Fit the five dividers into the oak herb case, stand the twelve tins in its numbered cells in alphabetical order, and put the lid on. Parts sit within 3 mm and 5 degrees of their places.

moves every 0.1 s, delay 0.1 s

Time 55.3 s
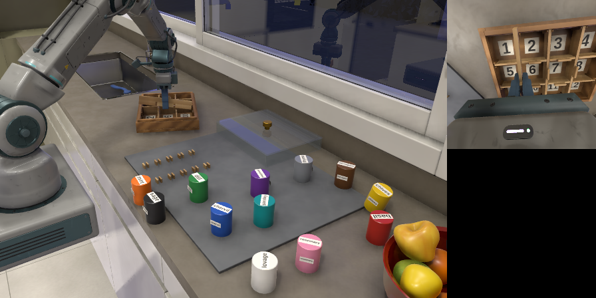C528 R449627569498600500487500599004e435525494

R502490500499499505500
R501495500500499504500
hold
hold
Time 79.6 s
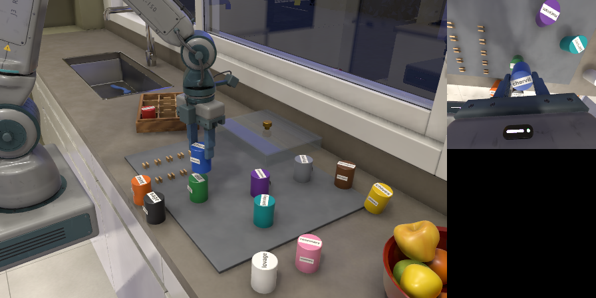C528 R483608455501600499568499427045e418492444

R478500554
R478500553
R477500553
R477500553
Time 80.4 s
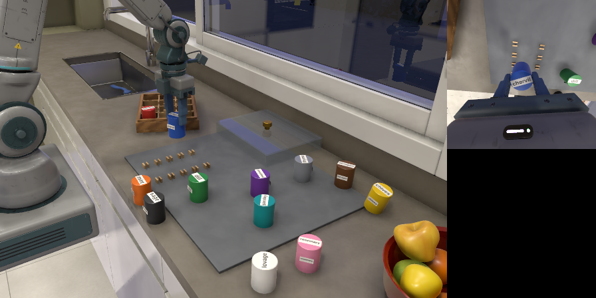C528 R465608501500600499568499427045e414493456

R477500555
R477500554
R478500553
R478499553
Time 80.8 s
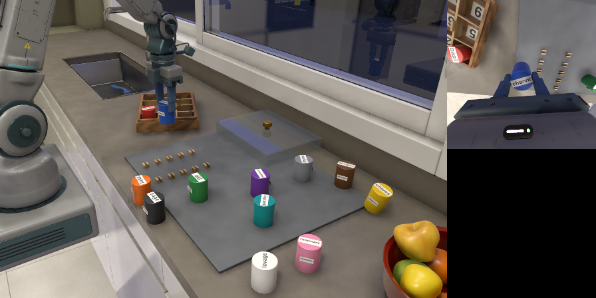C528 R455608524500600499568499427045e414497467

R477499553
R477500554
R478500554
R479500554
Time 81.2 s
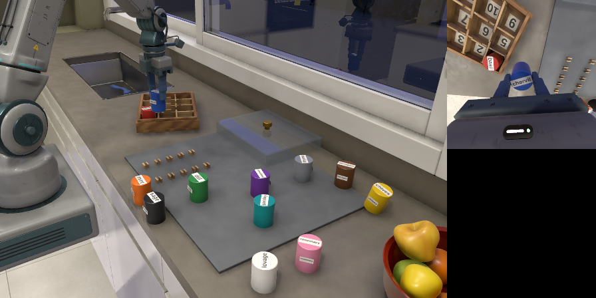C528 R445608547500600499568499427045e413503480

R479501553e493520534
R479503551e492522533
R481505547
R486507537
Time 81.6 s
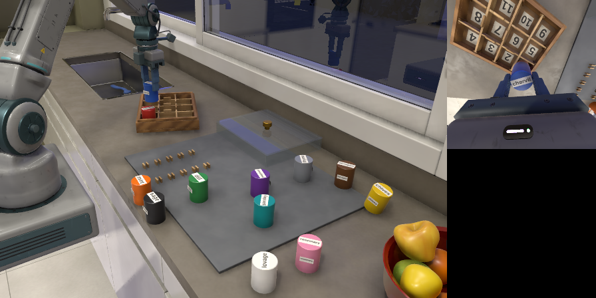C528 R437609569500600499568499427045e411512494

R490506526
R494503513
hold
hold
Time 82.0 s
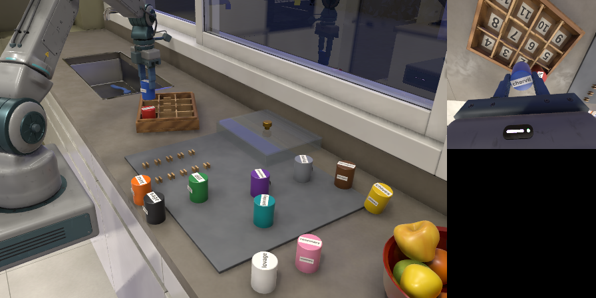C528 R434611576500600500568500427045e410517499

hold
R500514499
R500527499
R501533499
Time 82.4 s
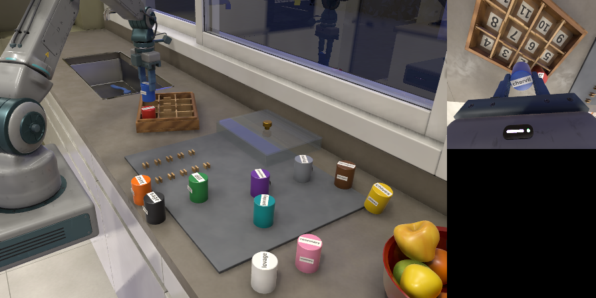C528 R434617575500600500568500427045e411518500

R501530499
R500525499
R500518500
R499511500
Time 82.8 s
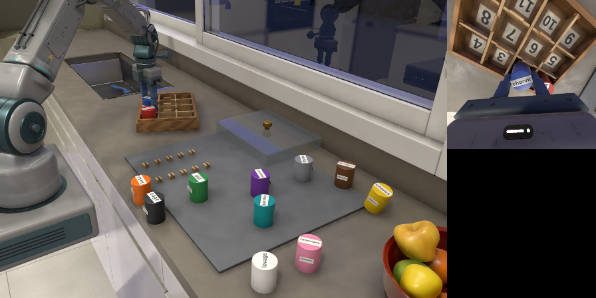C528 R434628575500600500568500427045e412523504

R500506499
R500503499
hold
hold
R500501500500500500514
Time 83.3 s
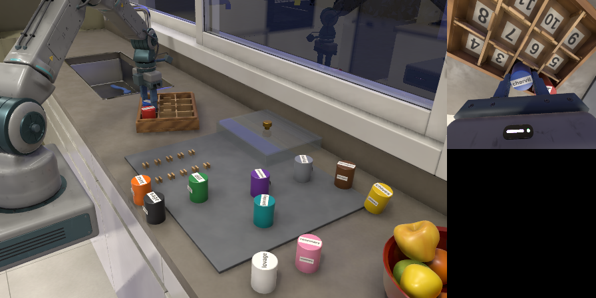C528 R434629575500600500568500427045e412523504

R500501500500500500510
hold
hold
R500490499
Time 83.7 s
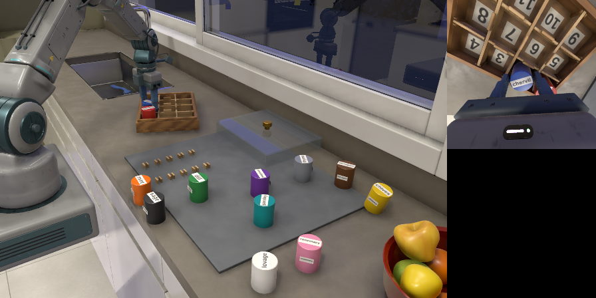C528 R434630575500600500568500427055e412523504

R501473499
R509466492501502499500
R522472480502504499504
R534484470503505499500
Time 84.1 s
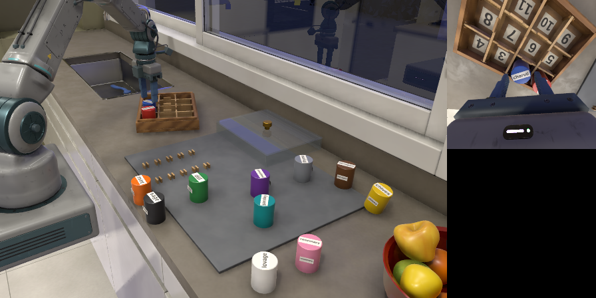C528 R436619573501600501567500426055e412516498

R541493465503506499500
R543498464504506499503
R543499464504506499500
R542499464503506499500
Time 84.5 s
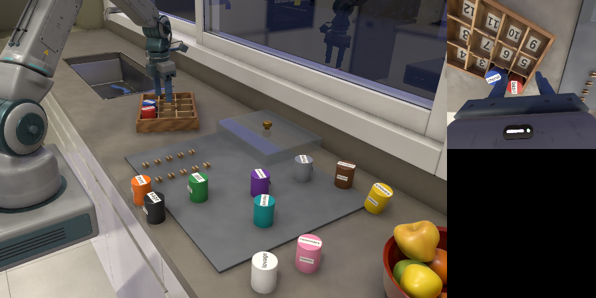C528 R453617558503600506560503420058e418510488

R542500464503507498500
R542500464503507498500
R542499463503506498505
R543498464504506498500
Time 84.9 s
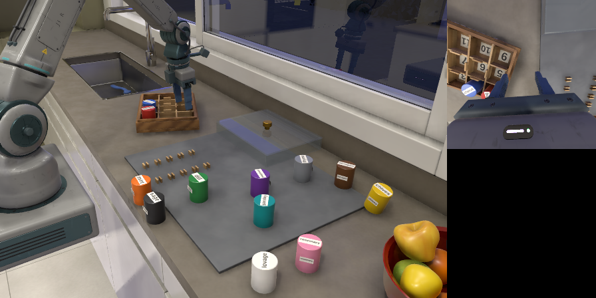C528 R471616543506599510552506415058e424507479

R543499464504506498500
R543500464503506498500
R543500464503506498500
R543500463503506498500
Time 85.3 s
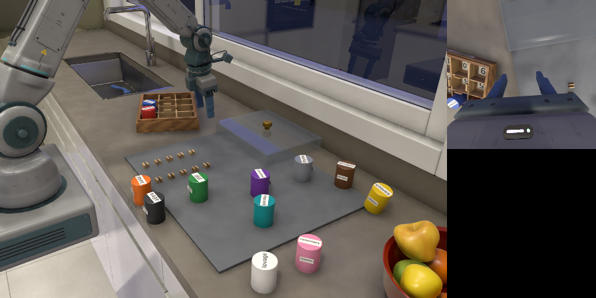C528 R490616527510598515545509411063e432506471

R543499463503507497500
R544499463503507497500
R544500464503506497500
R545501463503506497504
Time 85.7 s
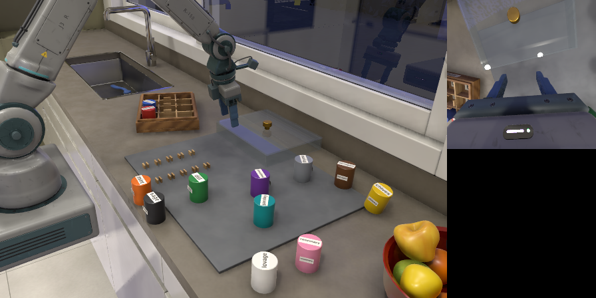C528 R508616512515597518536512408063e439507464

R544500463503506497500
R543499463503506497500
R542500463503506497500
R542501463502506497500
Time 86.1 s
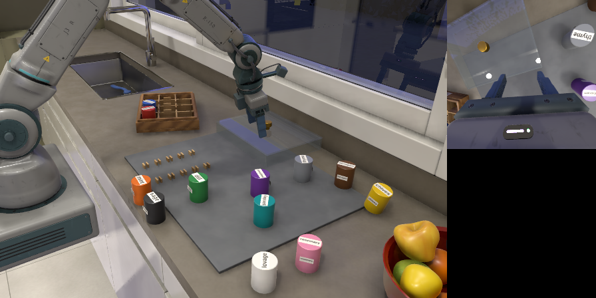C528 R527616496521596521529515405067e448510456

R542501464502506497500
R543500464503506497500
R543500463503506497500
R543500463502506497500
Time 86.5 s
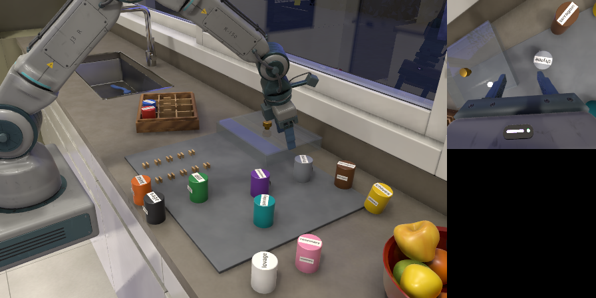C528 R545616480526594523521517404067e457517448

R543500464502506496500
R543499464502506496505
R544499462502506496500
R544500462502506496500
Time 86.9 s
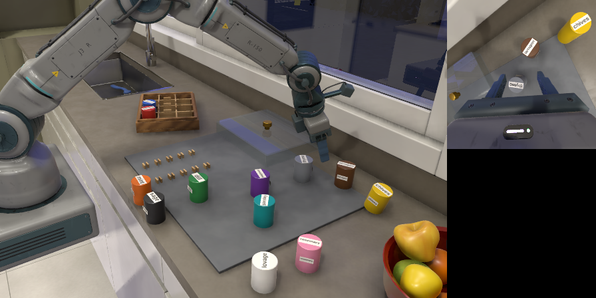C528 R563616464533592523513519403072e466526441

R543501463502506496500
R541502464502505496500
R539505466502505497500
R533507472502505497500
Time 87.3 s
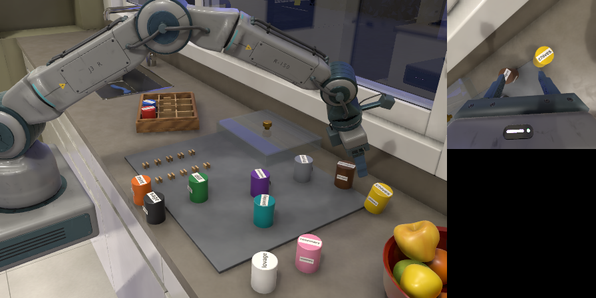C528 R581617449539589523507522403072e476540434

R525508480501504497503
R515506488
R507503495500501499496
hold
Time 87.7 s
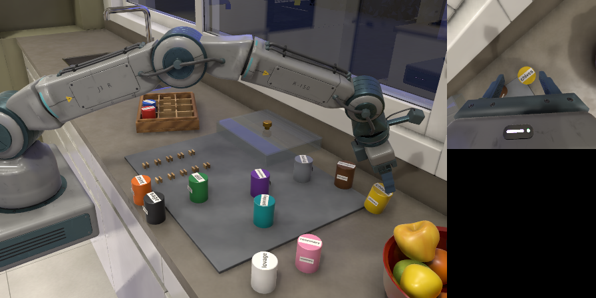C528 R590620441542588522503523403075e480550431

hold
hold
hold
hold
R500504501500494499500
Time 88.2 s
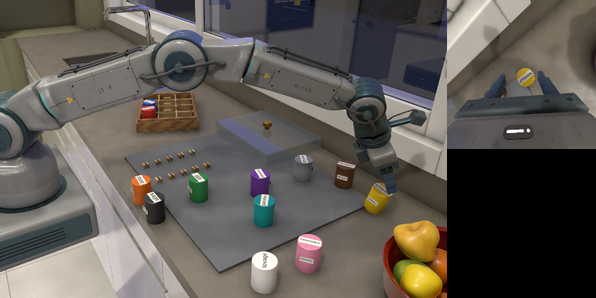C528 R591620441542588522502523403069e480549431

R500508501499490499496
R500515500499490500500
R501518501499492500491
R500520501
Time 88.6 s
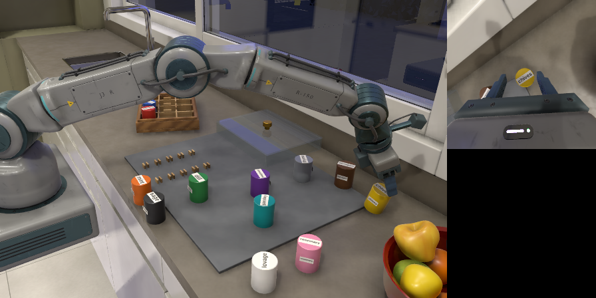C528 R591624441540588526515522403058e481555429

R500519500
R500512499
R500504500
hold
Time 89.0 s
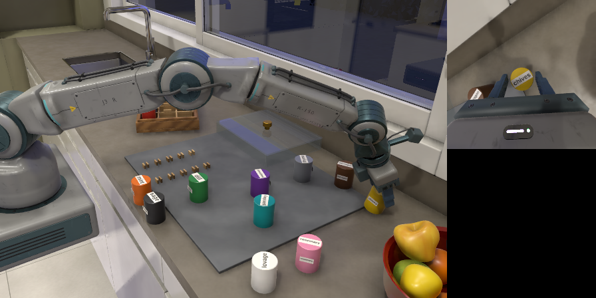C528 R591631441540588526517521404058e482558428

R499499500500500500477
R500500500
hold
hold
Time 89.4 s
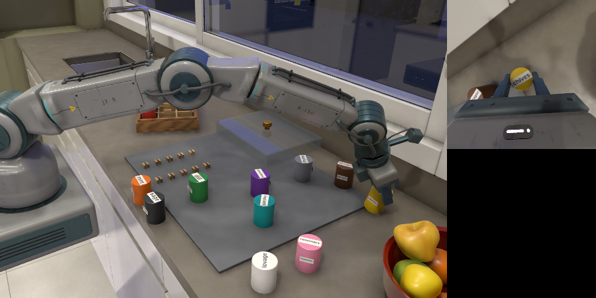C528 R591630441540588526517521404045e482557428

R500498500
R499490500
R499479500
R499471500
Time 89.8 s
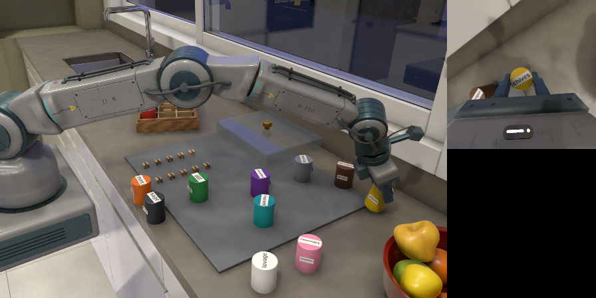C528 R591626441540588526517521404045e481555428

R500470500
R500481500
R500493500
hold
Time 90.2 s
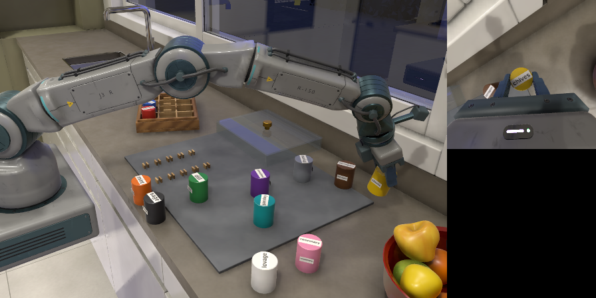C528 R591618441540588526517521404045e481552429

R500500500
R499497501
R494483506500499500500
R488470513500498500500
R475470524499496499500
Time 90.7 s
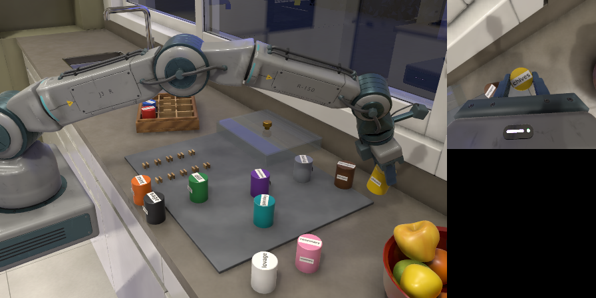C528 R589614443540588527518521404045e478546430

R464483534499494499500
R458493540499494500500
R457497541498494500500
R458499540498493500500
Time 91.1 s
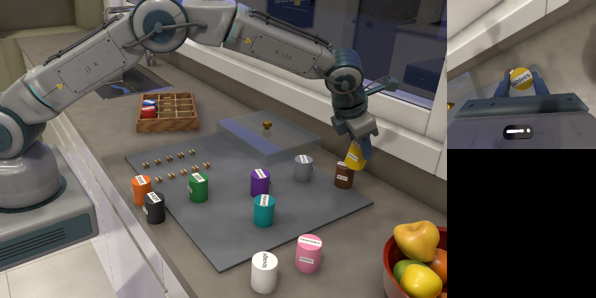C528 R574607457539588529525520405045e467526435

R457499540498493499500
R457499539499493500500
R456499540499494500500
R458500540499494499500
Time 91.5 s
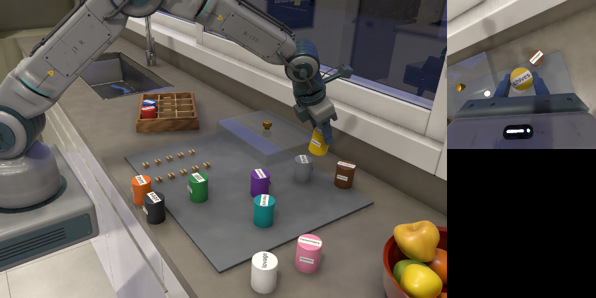C528 R556607474537588530535517408045e456514441

R458500540499494499500
R458500539498493500500
R458500539498493500500
R458500540498494499500
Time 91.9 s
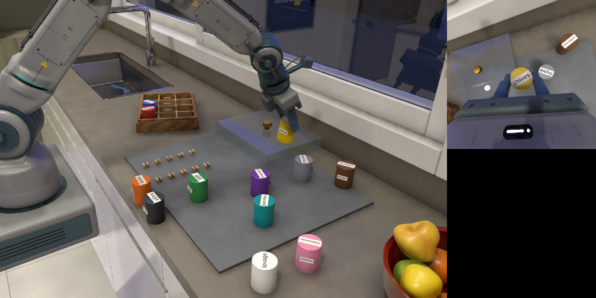C528 R538607491535588531544514411045e447507447

R458500539498494500500
R458500539498494501500
R458500539498494501500
R458500540498494500500
